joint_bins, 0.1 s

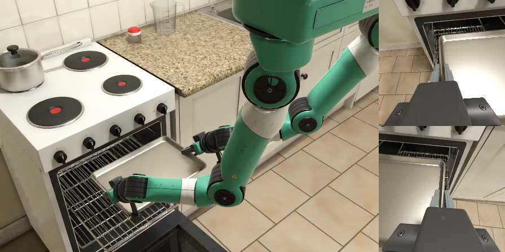R joints -47 21 54 -45 -46 68, 424 78 781, 74 6 -67, 7 -100 -1, 12. L joints 39 6 76 37 -47 -52, 408 396 781, 74 4 -67, 7 -100 1, 12. Torso joints 391. Base. Camera -393 695 1643, 64 -49 -59, -61 -79 0

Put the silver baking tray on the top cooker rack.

128 128 128 128 128 128 0 128 128 129 128 128 129 0 121 128 128 128
